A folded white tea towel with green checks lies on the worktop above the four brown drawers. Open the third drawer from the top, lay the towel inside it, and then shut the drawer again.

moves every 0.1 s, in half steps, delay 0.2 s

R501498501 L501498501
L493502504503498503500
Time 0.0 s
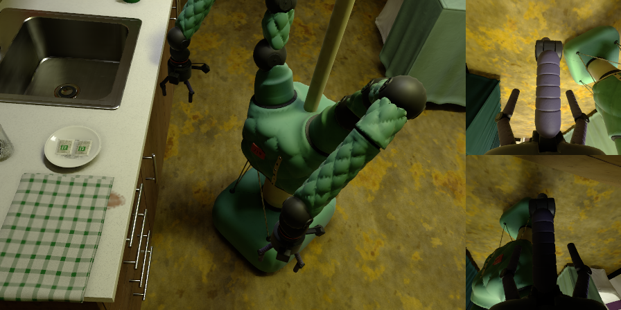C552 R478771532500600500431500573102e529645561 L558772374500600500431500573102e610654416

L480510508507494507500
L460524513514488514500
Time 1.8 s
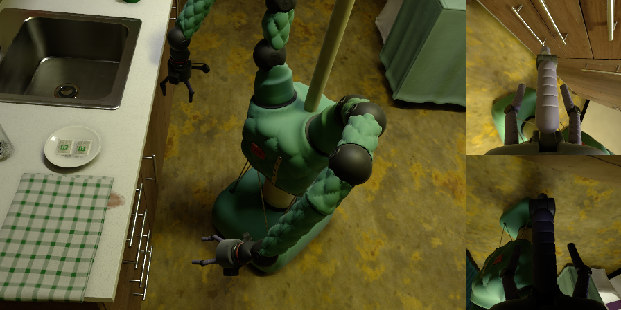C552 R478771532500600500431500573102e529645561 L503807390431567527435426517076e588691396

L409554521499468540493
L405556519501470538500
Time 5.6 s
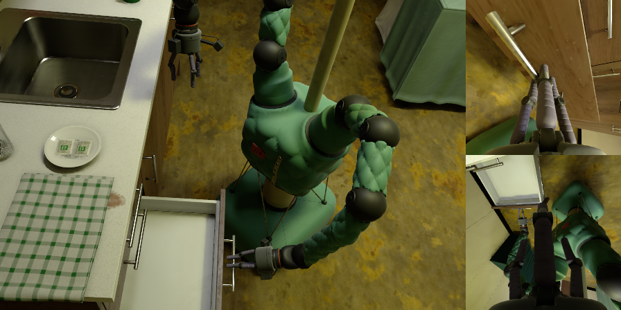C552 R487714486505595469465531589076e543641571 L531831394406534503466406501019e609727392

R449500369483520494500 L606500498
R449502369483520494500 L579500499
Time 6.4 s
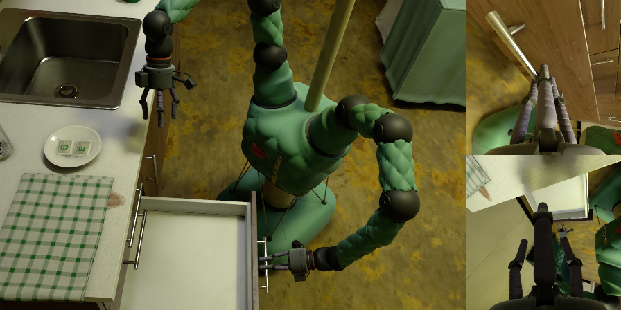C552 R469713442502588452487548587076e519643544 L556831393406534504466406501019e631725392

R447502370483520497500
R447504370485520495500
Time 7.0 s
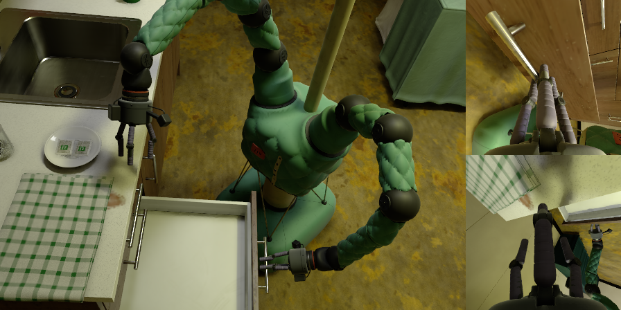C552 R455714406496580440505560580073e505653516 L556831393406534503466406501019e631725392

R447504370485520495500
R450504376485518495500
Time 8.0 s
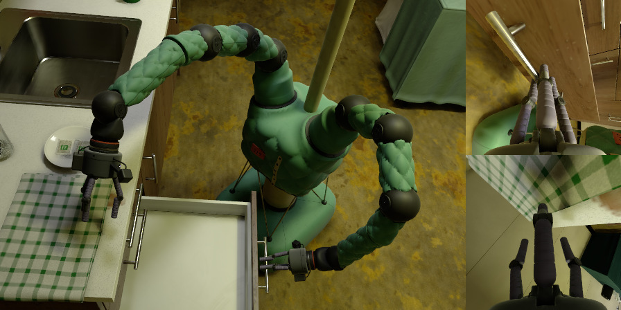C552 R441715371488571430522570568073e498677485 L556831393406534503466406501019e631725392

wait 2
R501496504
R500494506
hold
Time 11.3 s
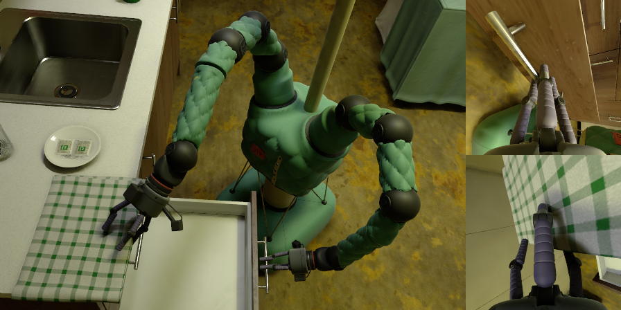C552 R453729363445559441479559578073e514676481 L556831393406534503466406501019e631725392

R479472504487500452500
R474480505487500452460
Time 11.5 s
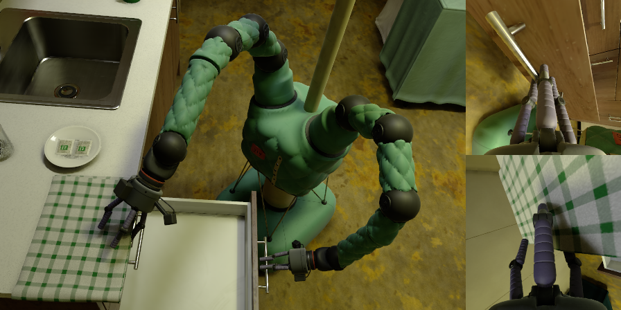C552 R451726363455565439490564576073e510674481 L556831393406534503466406501019e631725392

R477492511488500456460
R488506517491498462460
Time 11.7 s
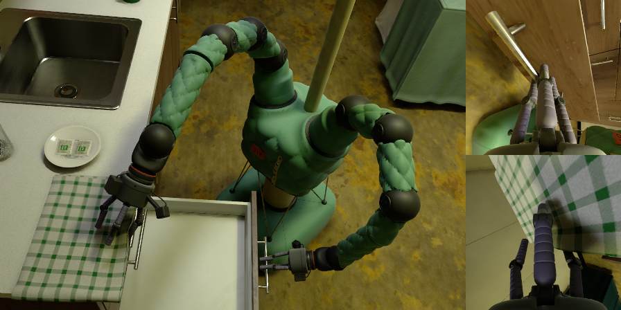C552 R449725363464568436499568573071e507674482 L556831393406534503466406501019e631725392

R498512521493498476460
R502512523496500487460
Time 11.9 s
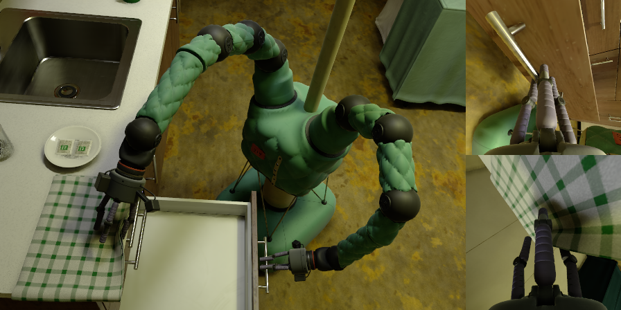C552 R447725364473570434507570571040e504675482 L556831393406534503466406501019e631725392

R502510520499500499500
R501508518500500506500
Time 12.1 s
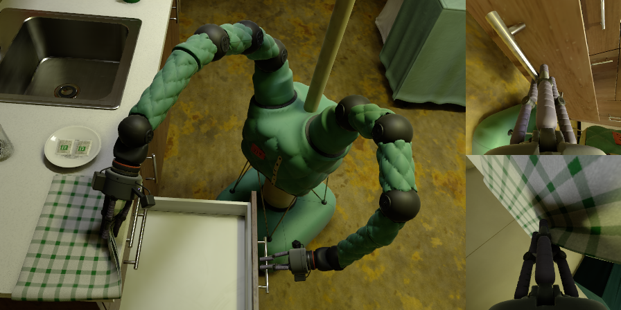C552 R448726366477570433511570570009e503675484 L556831393406534503466406501019e631725392

R503508514503500509500
hold
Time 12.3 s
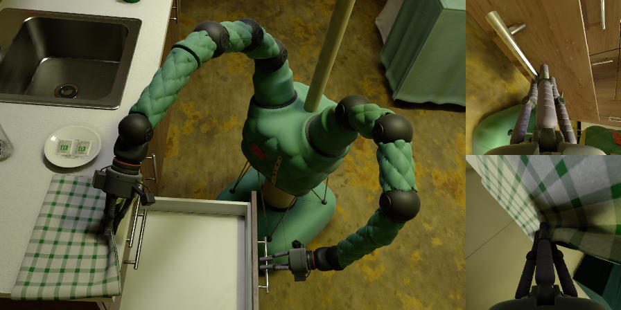C552 R448727367476570433510570570009e503674485 L556831393406534503466406501019e631725392

R501500507501500504500
hold
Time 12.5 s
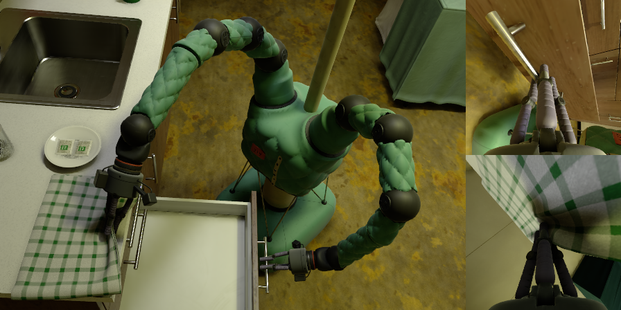C552 R448728368474570434508570571009e503673486 L556831393406534503466406501019e631725392

R500498503
hold
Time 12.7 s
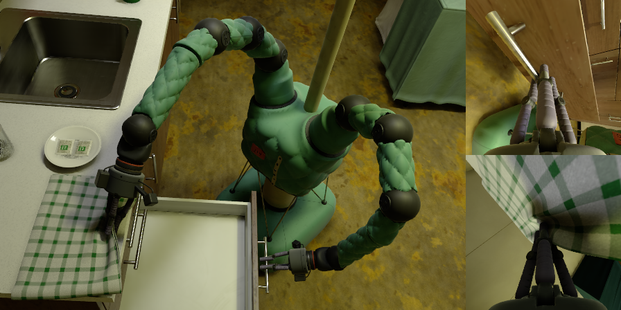C552 R448728368474570434508570571009e503673486 L556831393406534503466406501019e631725392

hold
R508482506501500499500
R521466510503500494500
R536438515504500490500
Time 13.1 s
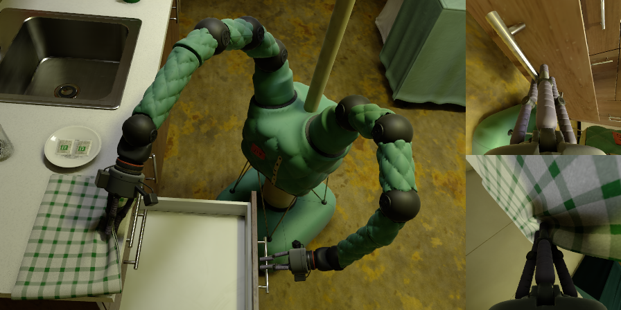C552 R448728368474570434508570571009e503672486 L556831393406534503466406501019e631725392

R551416521506502486500
R566402525509502483500
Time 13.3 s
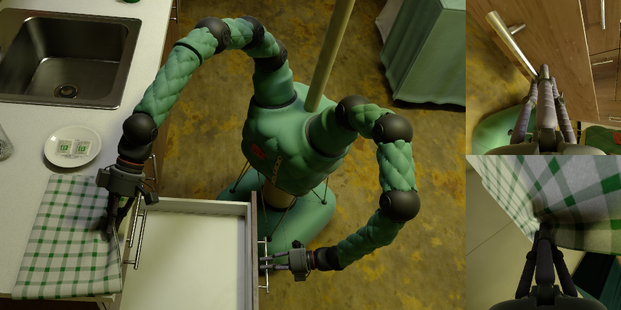C552 R450725369475571434509569571009e505670487 L556831393406534503466406501019e631725392

R580394531507500482500
R590398536507500485500
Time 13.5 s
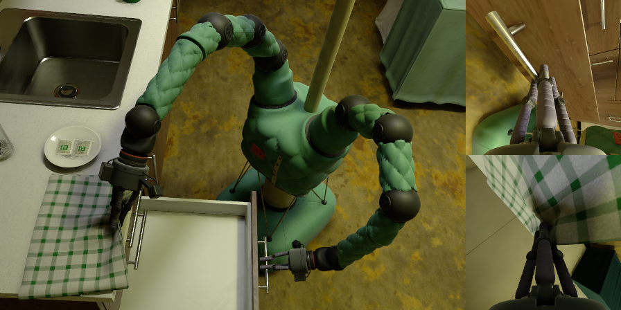C552 R453720370477572435511568572009e506668488 L556831393406534503466406501019e631725392

R598402542506500486500
R604412544506500492500
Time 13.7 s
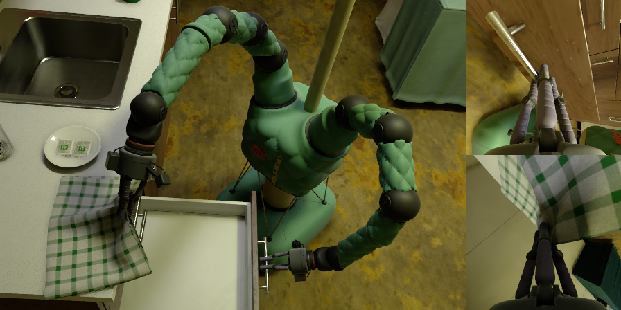C552 R459712372480575437515566574009e509664490 L556831393406534503466406501019e631725392

R608420549504500493500
R604432547504500496500
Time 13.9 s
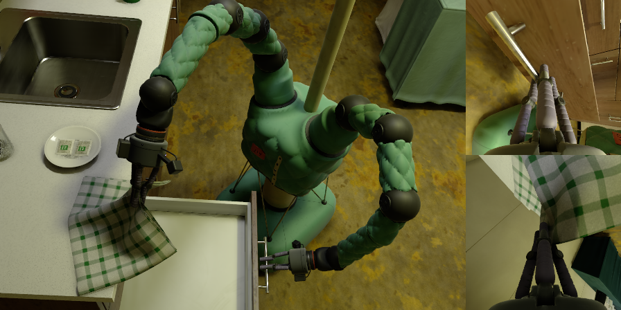C552 R469702376483577438518564575009e514656496 L556831393406534503466406501019e631725392

R593444544
R571458534
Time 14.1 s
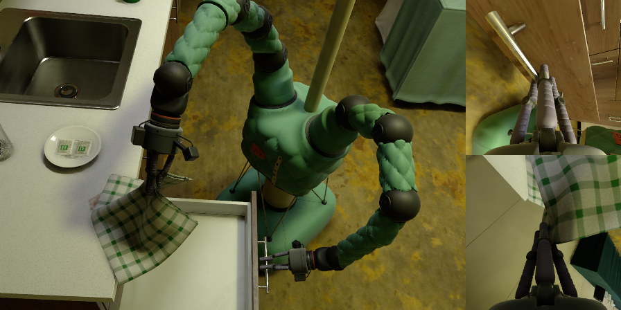C552 R478695380484578439519563576009e518651501 L556831393406534503466406501019e631725392

R552468525
R528480515
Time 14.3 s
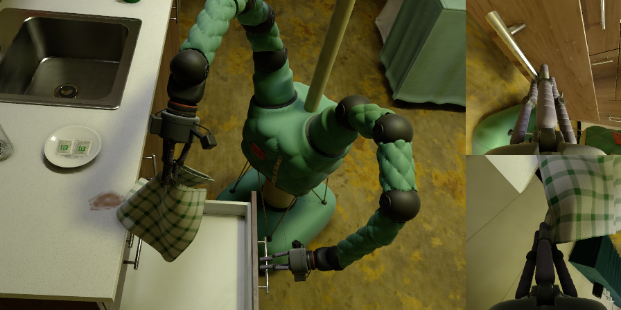C552 R486691383485578440519562576009e521648504 L556831393406534503466406501019e631725392

R514490509
hold
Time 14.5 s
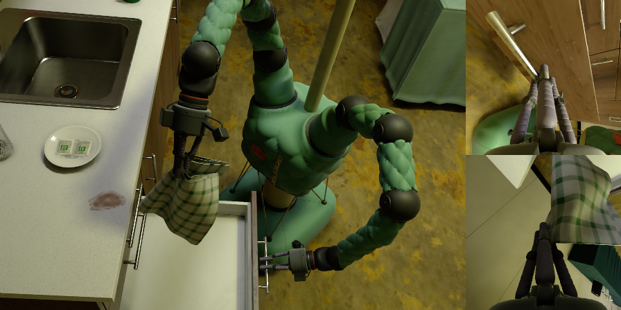C552 R489689385485579440519562576009e522647505 L556831393406534503466406501019e631725392

hold
hold
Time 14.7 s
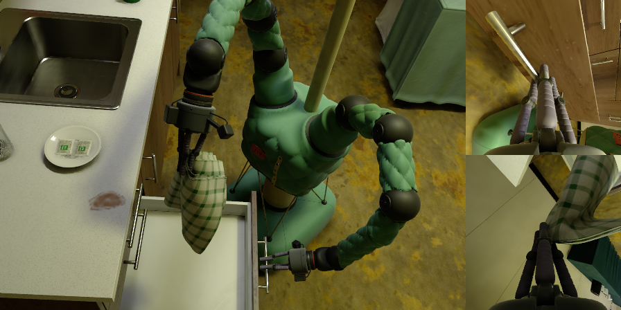C552 R491688385485579440519562576009e523647506 L556831393406534503466406501019e631725392

hold
hold
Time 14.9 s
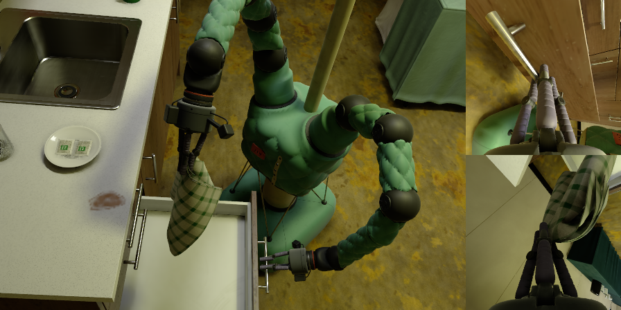C552 R491688385485579440519562576009e523647506 L556831393406534503466406501019e631725392

hold
hold
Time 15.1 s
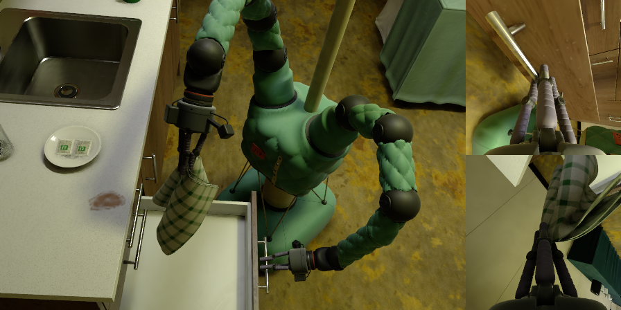C552 R491688385485579440519562576009e523647506 L556831393406534503466406501019e631725392

hold
hold
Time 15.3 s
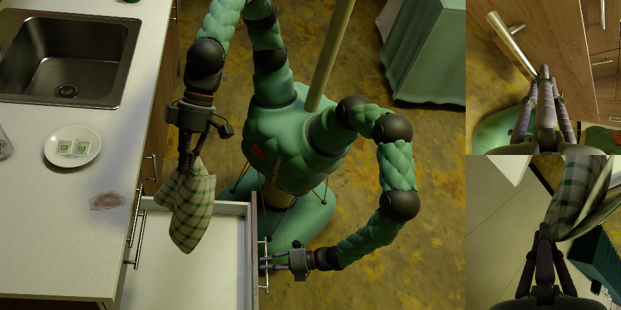C552 R491688385485579440519562576009e523647506 L556831393406534503466406501019e631725392

hold
hold
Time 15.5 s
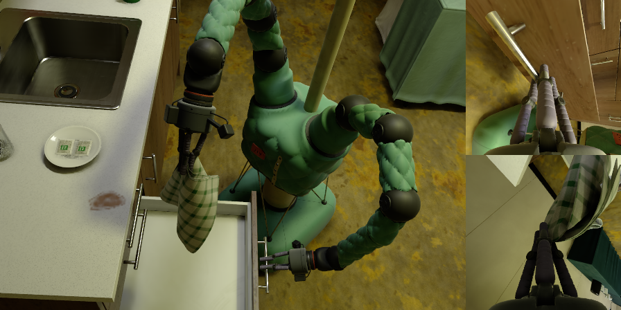C552 R491688385485579440519562576009e523647506 L556831393406534503466406501019e631725392

hold
hold
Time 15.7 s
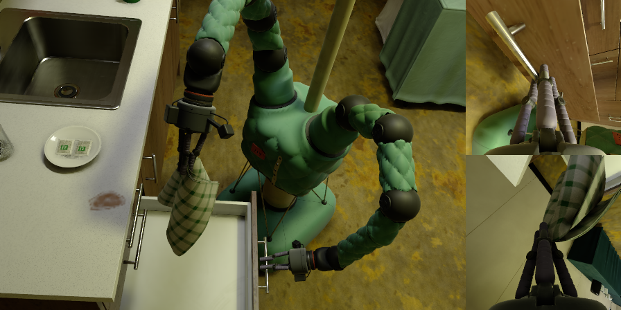C552 R491688385485579440519562576009e523647506 L556831393406534503466406501019e631725392

hold
hold
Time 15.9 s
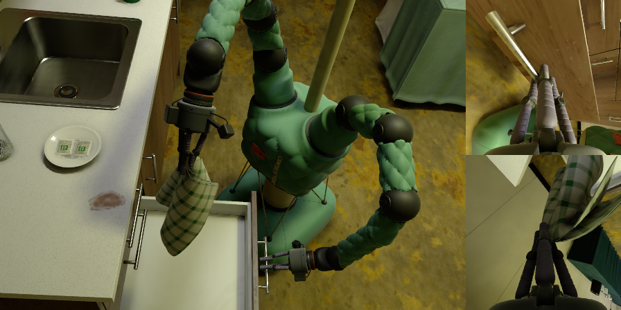C552 R491688385485579440519562576009e523647506 L556831393406534503466406501019e631725392

hold
hold
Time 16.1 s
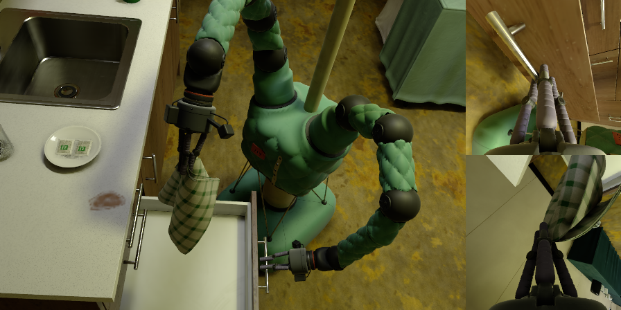C552 R491688385485579440519562576009e523647506 L556831393406534503466406501019e631725392

hold
hold
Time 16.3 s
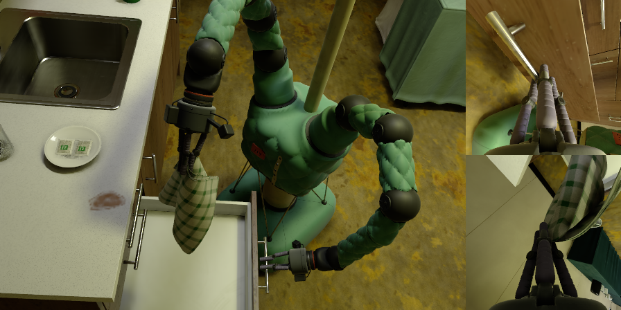C552 R491688385485579440519562576009e523647506 L556831393406534503466406501019e631725392

hold
hold
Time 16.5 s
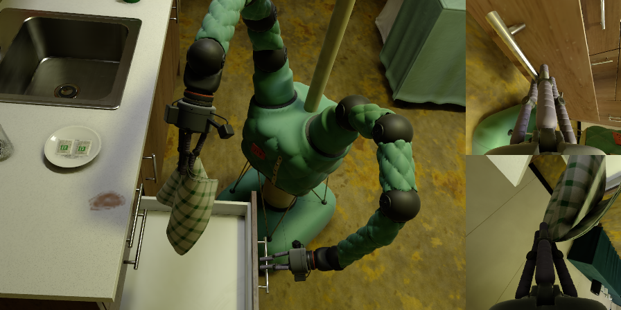C552 R491688385485579440519562576009e523647506 L556831393406534503466406501019e631725392

hold
hold
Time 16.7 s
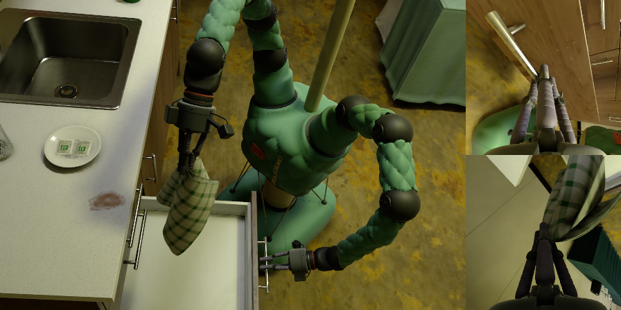C552 R491688385485579440519562576009e523647506 L556831393406534503466406501019e631725392

hold
hold
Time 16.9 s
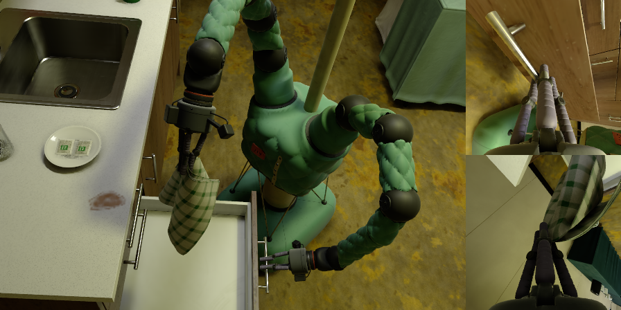C552 R491688385485579440519562576009e523647506 L556831393406534503466406501019e631725392

hold
hold
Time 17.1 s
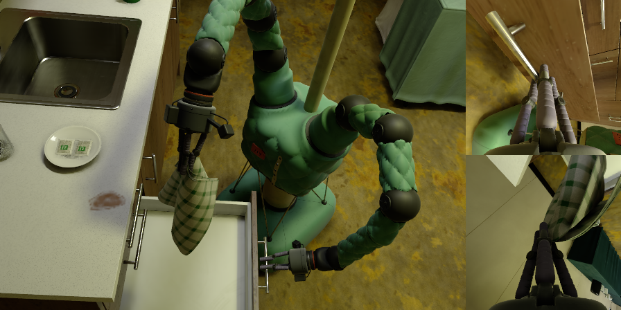C552 R491688385485579440519562576009e523647506 L556831393406534503466406501019e631725392

hold
hold
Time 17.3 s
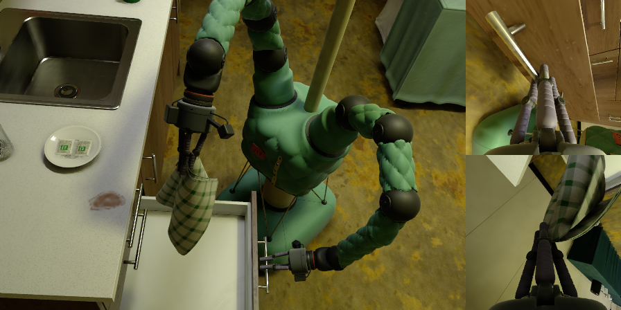C552 R491688385485579440519562576009e523647506 L556831393406534503466406501019e631725392

hold
hold
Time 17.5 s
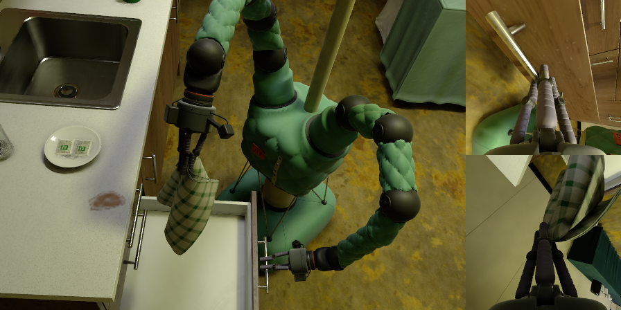C552 R491688385485579440519562576009e523647506 L556831393406534503466406501019e631725392

hold
hold
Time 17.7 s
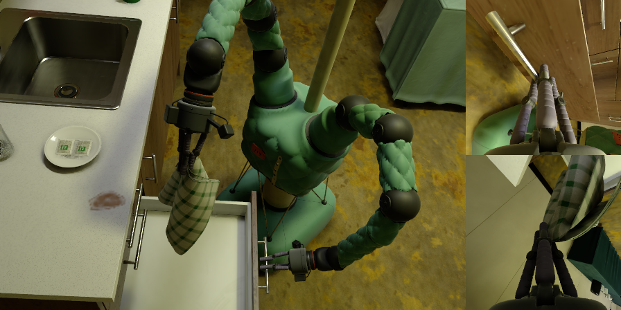C552 R491688385485579440519562576009e523647506 L556831393406534503466406501019e631725392

hold
hold
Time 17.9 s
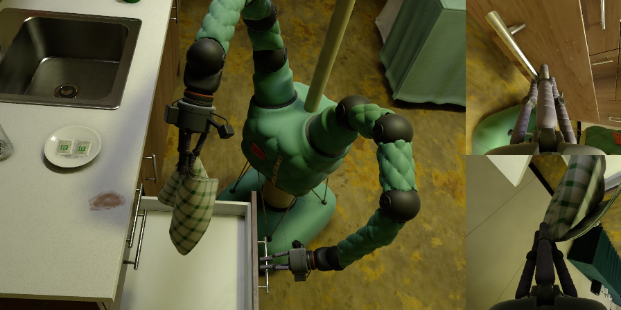C552 R491688385485579440519562576009e523647506 L556831393406534503466406501019e631725392

hold
hold
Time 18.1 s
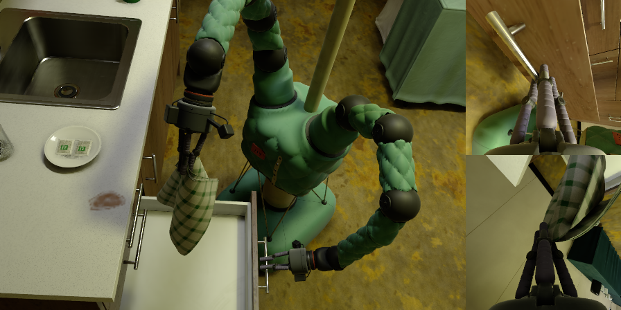C552 R491688385485579440519562576009e523647506 L556831393406534503466406501019e631725392

hold
hold
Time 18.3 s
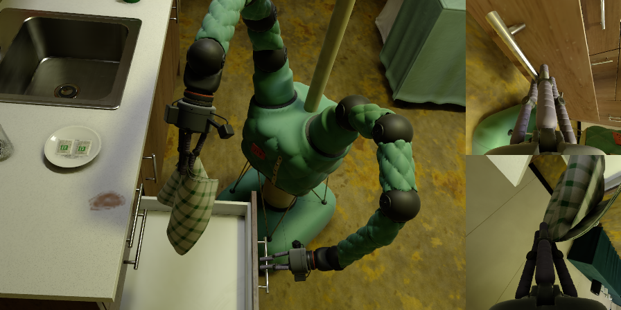C552 R491688385485579440519562576009e523647506 L556831393406534503466406501019e631725392

hold
hold
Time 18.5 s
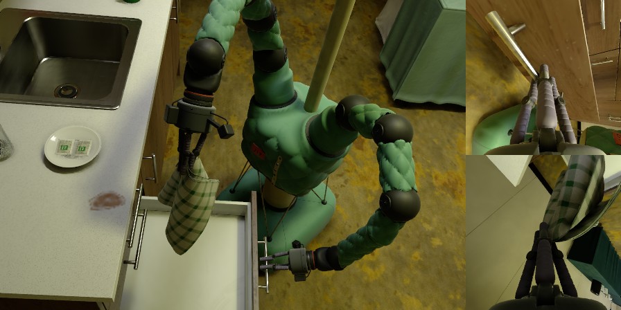C552 R491688385485579440519562576009e523647506 L556831393406534503466406501019e631725392

hold
hold
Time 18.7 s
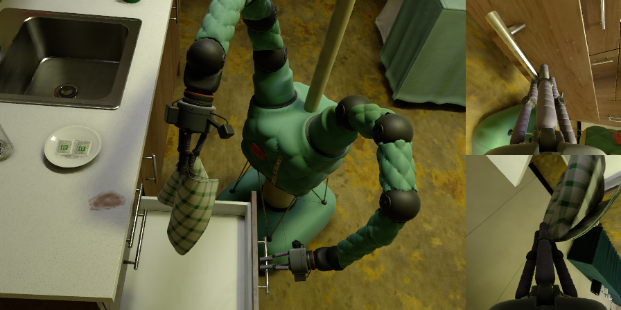C552 R491688385485579440519562576009e523647506 L556831393406534503466406501019e631725392

hold
hold
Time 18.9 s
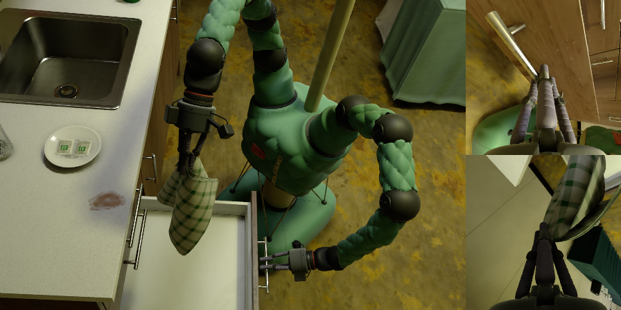C552 R491688385485579440519562576009e523647506 L556831393406534503466406501019e631725392

hold
hold
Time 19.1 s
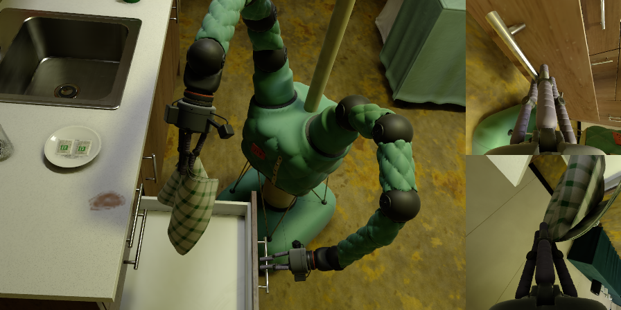C552 R491688385485579440519562576009e523647506 L556831393406534503466406501019e631725392

hold
hold
hold
